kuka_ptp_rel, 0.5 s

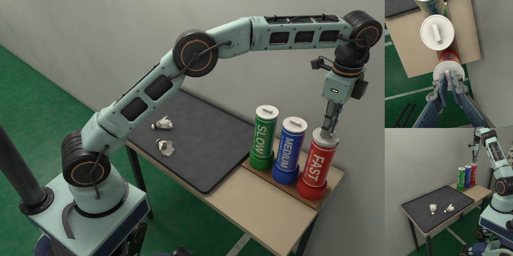R joints 35 49 -25 47 18 87 46, 482 -451 283, 0 0 -100, 99 -16 0, 9. Torso joints 280. Camera -214 -517 845, 60 46 -66, 56 -82 -6

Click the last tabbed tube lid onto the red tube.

PTP_REL {A1 -0.10, A2 0.00, A3 0.02, A4 0.14, A5 -0.01, A6 -0.15, A7 0.06}
GRIP(7.4)
